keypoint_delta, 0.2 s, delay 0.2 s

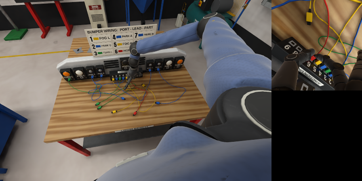R -27 823 757, -5 97 22, -62 14 -77, 62, tips 0 -17 179, 15 126 155, -15 9 177. Base. Head -30 53. Camera 1751, 0 80 60, 100 0 0

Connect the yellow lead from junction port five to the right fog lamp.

R596506485457502497495495483t500505498m500502501 B500500501
